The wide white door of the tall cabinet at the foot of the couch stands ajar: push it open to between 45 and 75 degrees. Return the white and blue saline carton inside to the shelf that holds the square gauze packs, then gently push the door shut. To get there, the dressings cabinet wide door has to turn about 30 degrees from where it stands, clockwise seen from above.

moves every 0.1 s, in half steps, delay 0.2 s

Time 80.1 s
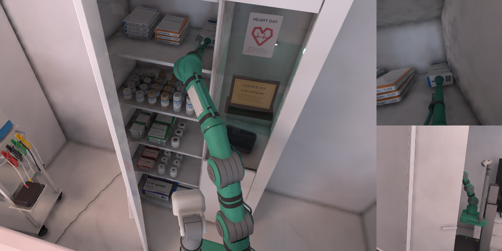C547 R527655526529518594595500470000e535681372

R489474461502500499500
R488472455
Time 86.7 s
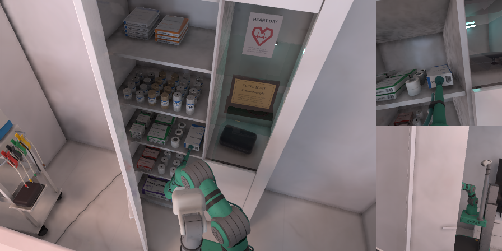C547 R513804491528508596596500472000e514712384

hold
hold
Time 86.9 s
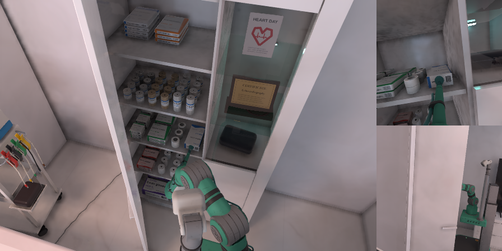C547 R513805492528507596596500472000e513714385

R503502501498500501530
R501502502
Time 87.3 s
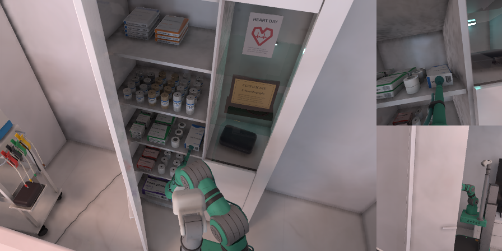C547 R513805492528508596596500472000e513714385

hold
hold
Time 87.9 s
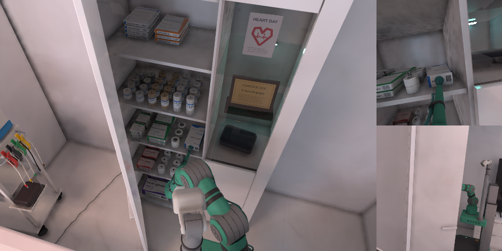C547 R513806492528508596596500472040e513714385

R489492463
R483490444
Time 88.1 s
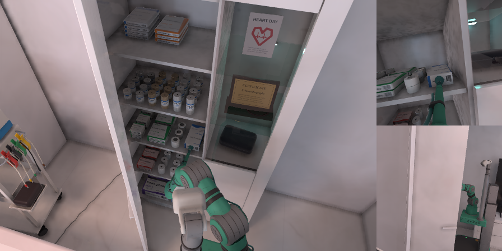C547 R513806490528508596596500472040e513713384

R481488431
R482486429
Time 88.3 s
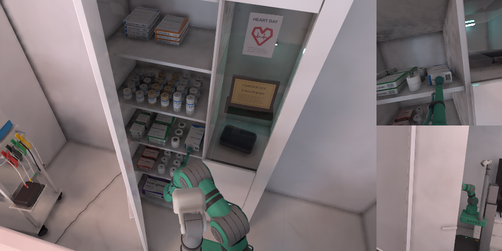C547 R511805484528508596596500472040e511711381

R484488437
R491492462
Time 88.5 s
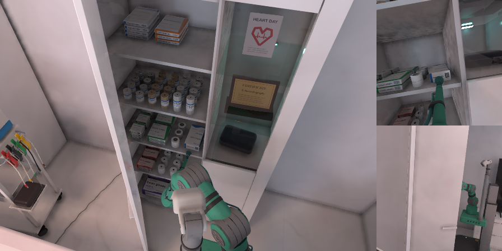C547 R508804477527508596596500472040e510709376

R499496487
R502498499
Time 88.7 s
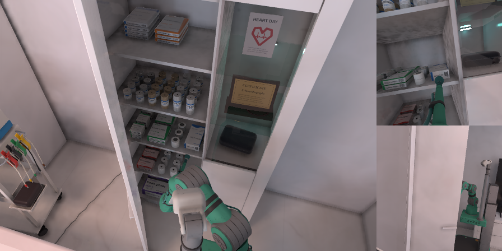C547 R507803472527508596596500473040e508708373

hold
hold
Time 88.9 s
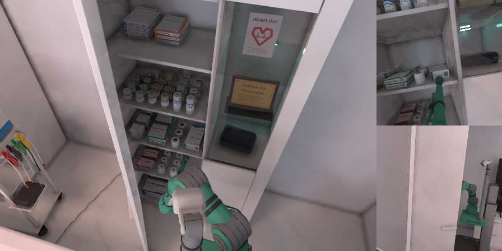C547 R507803472528508596596500472040e508708373

hold
hold
R501498497
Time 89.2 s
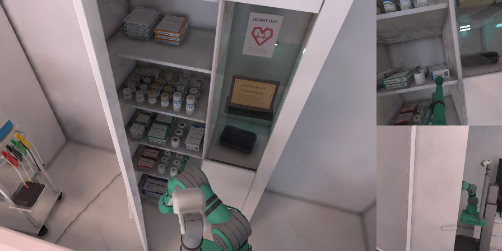C547 R507803472528508596596500472040e508708373

hold
hold
hold
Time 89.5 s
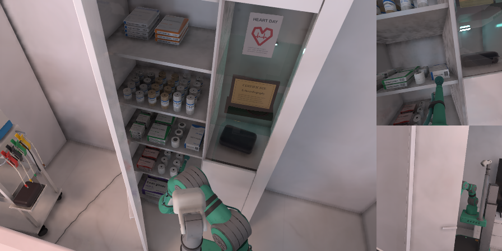C547 R507803471528508596596500472040e508708373

R485496467493504503500
R470496435485508507500
R460494413480510509500
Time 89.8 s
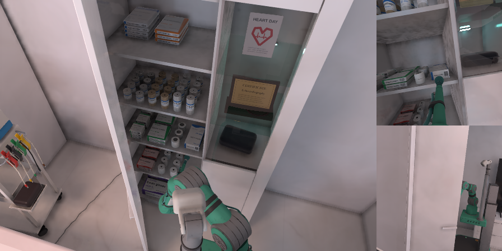C547 R507803471528509595596500472040e507707371

R457494408478512510500
R452490406478514510500
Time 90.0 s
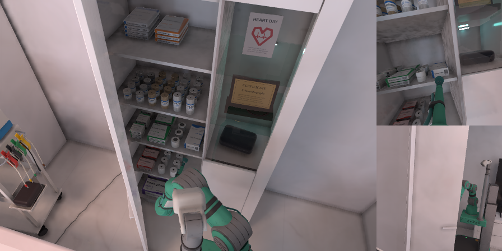C547 R503803462531516594595501469040e506702364

R450492406476514511500
R451494408476514511500
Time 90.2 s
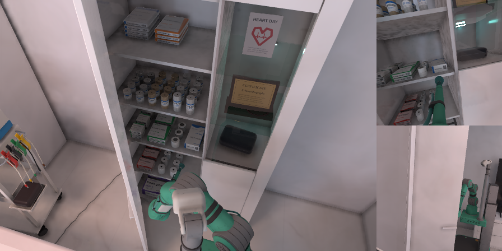C547 R498802452534524591594502465040e505697356

R453496409476514509500
R455496408476514509500
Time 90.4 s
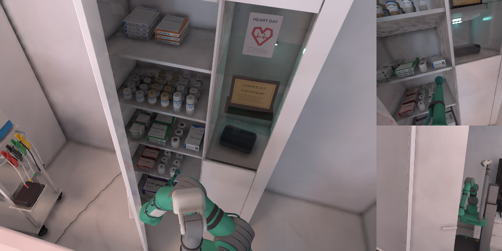C547 R492801442537533587592503460040e504693350

R456496406476516511500
R458494405476516511500
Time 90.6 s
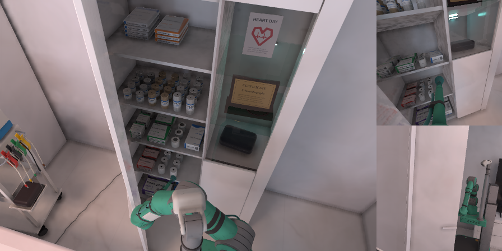C547 R487801432540541582590502456040e505690345

R458494405476514511500
R454496407476514511500
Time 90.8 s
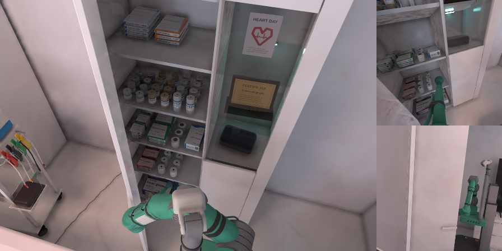C547 R482801422542549576587502451040e505688341

R453498409476514511500
R449496414475512512500
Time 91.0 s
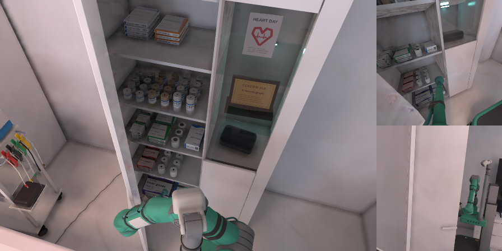C547 R477800411543557570585501447040e505687338

R443492416475512514500
R434494420476510515500
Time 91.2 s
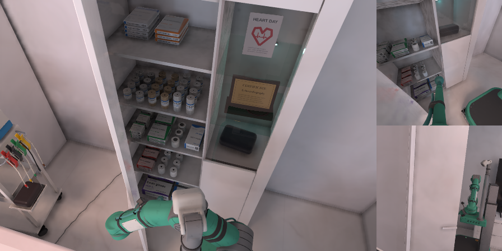C547 R472800402544564563582500443040e505685335

R426498426477508517500
R420496438478508519500
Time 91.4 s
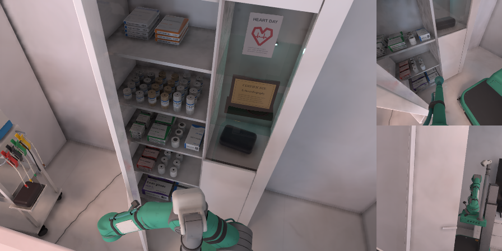C547 R465800392543571556580499440040e504685333

R415492449480504518500
R413486474489500518500
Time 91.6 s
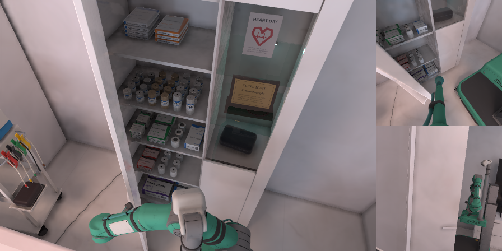C547 R457800385539578549579499438040e503685333

R414476505499496518500
R429468542511490515500
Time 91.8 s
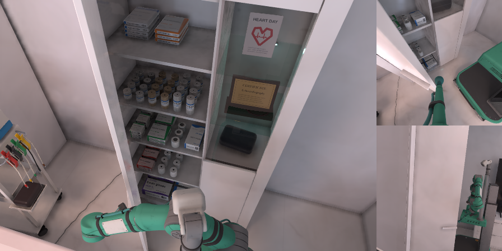C547 R447799380534583543578500437040e500686332

R445466567520488510500
R461468569521488508500
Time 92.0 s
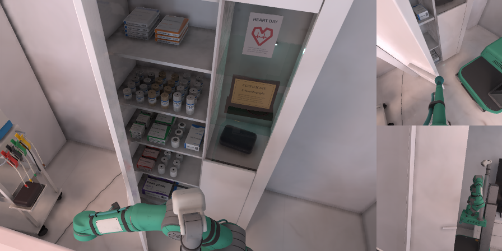C547 R438796382529585545579506439040e499687333

R473472557518490505500
R487482533512494501500
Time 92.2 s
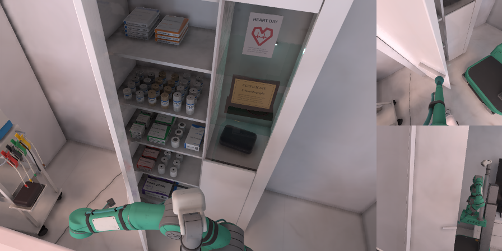C547 R432793389524581553581513443040e498688334

hold
R500498500503498501500
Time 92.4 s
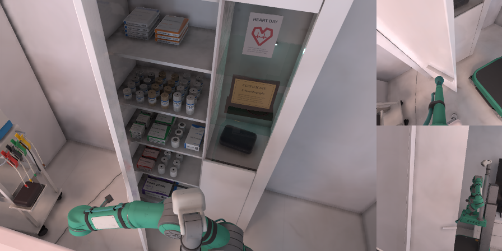C547 R430790395521579558583517446040e497688334

hold
hold
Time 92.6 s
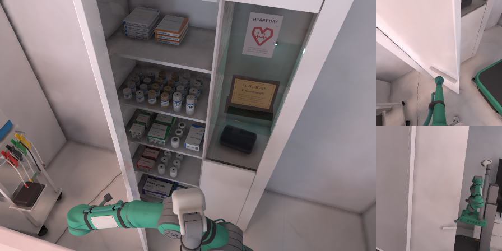C547 R429790395521578559583517447040e497688334

R525498506
R547496511
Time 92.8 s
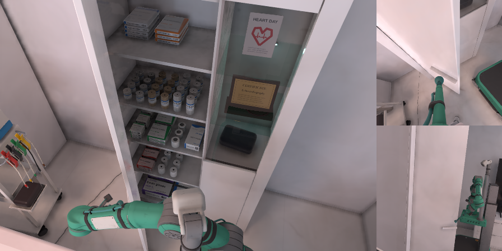C547 R429790395521578559583518448040e497688334

R557496513
R560498514501502497500
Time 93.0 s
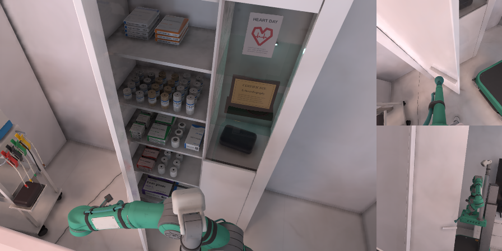C547 R433790396521578559583518448040e501686334

R575498525503502497500
R595496533504504494500
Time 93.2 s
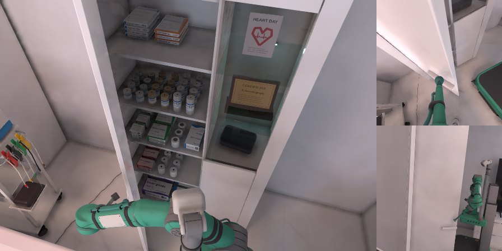C547 R438790397520578560583518448040e505684334

R604492538506504493500
R602492539506504493500
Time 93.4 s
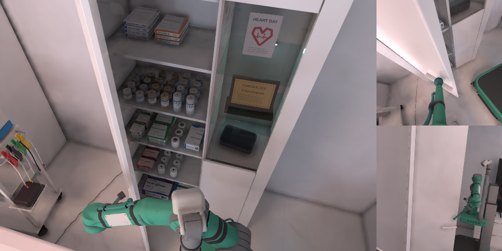C547 R447790400522577560583517447040e510681334

R598492545506502493500
R595492553507502492500
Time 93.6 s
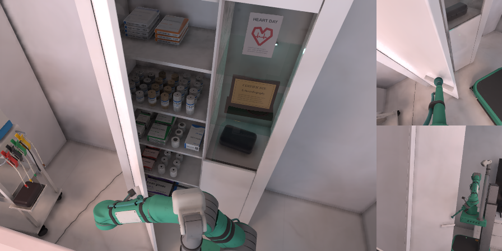C547 R458789404525575562583516447040e517679335

R595492557507504492500
R594490560507504492500
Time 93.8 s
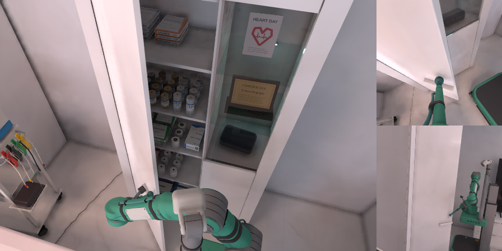C547 R469788410527573563583516447040e522677335

R588490565507504492500
R579494569507504492500
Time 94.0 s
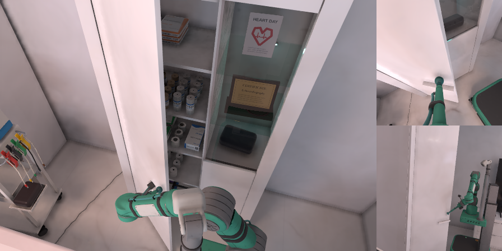C547 R479787416530570564583515446040e526676336

R576494573507502492500
R576492577507502492500
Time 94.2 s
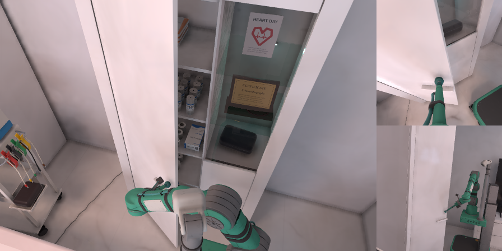C547 R488787423533568566582514445040e529676338

R573492581508504494500
R566494584508504494500
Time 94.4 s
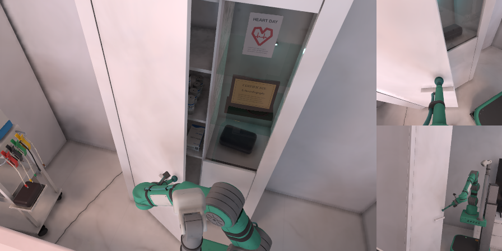C547 R496786431535566567582513445040e530676340

R558492583507502492500
R552492579506502493500
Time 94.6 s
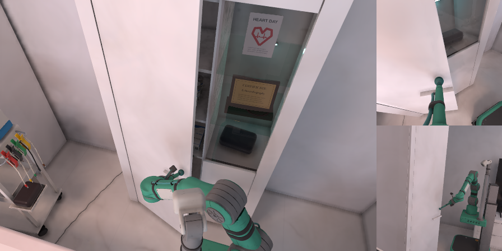C547 R503786441537563568582512443040e531677343

R544492572506502495500
R537494565506500495500
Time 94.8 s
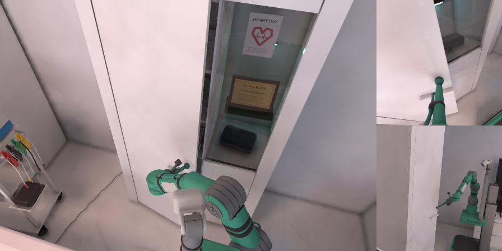C547 R509785450540561569581511443040e531678347

R528496555505500497500
R519496546504500498500
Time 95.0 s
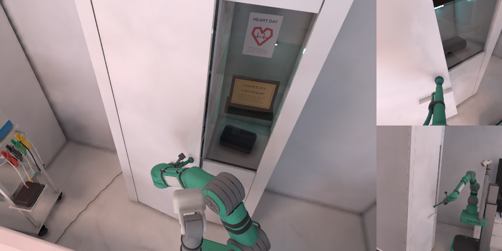C547 R514784457541559569581511443040e530679350

R517496536504500498500
R514494531
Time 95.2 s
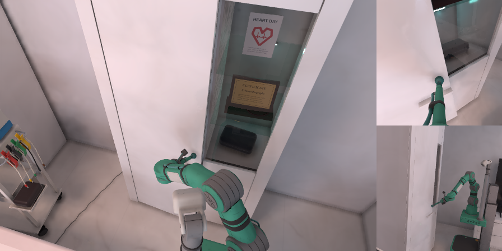C547 R517784463542558570581511442040e530680353

R512496525
R509498520
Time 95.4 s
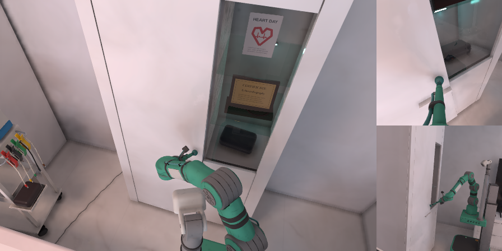C547 R518784467543557570581510442040e530680355

R506498513
hold
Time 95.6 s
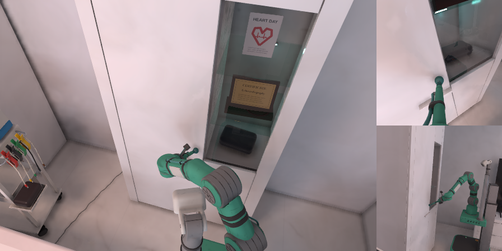C547 R519784470542557570581510443040e530681356

hold
hold
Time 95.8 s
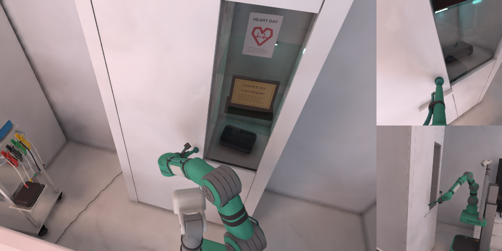C547 R519784471542557571581511443040e530681356

R494500478
R486500456
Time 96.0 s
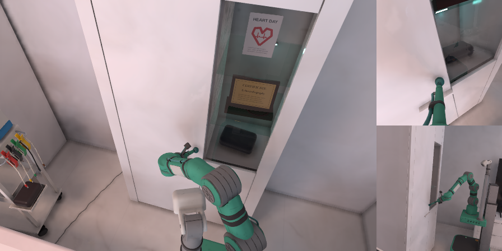C547 R519784471542557571581511443040e530681356

R483500435
R481502427
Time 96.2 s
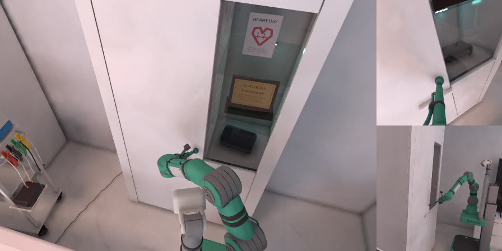C547 R518784466542556571581511443040e530680354

R482500429
R484498441
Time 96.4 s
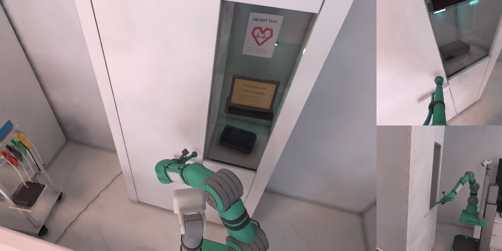C547 R516784458542556571581511443040e530679350

R491498467
hold
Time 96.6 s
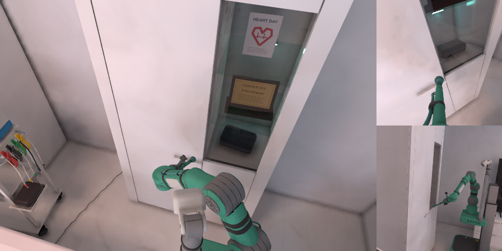C547 R514784452542556571582511443040e531678346

hold
hold
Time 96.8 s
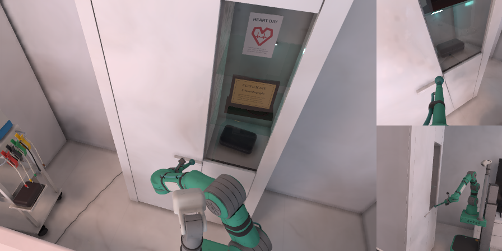C547 R513784450542556571581511443040e531678346

R502498499
hold
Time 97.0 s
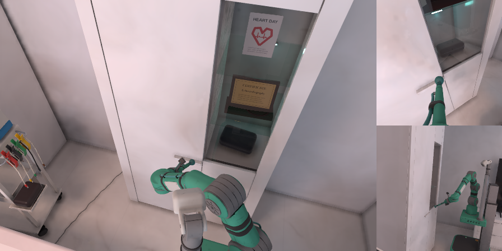C547 R513784450542557571581511443040e531678346

hold
hold
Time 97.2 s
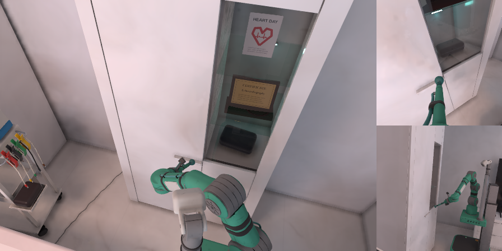C547 R513784450542557571581511443040e531678346

hold
hold
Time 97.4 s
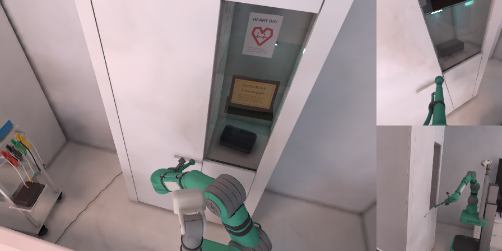C547 R513784450542557571581511443040e531678346

hold
hold
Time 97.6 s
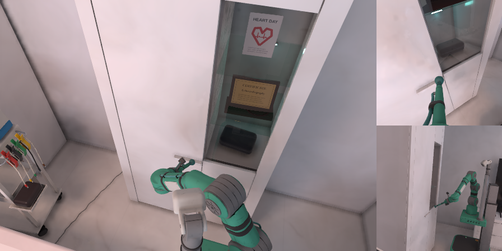C547 R513784450542557571581511443040e531678346

done
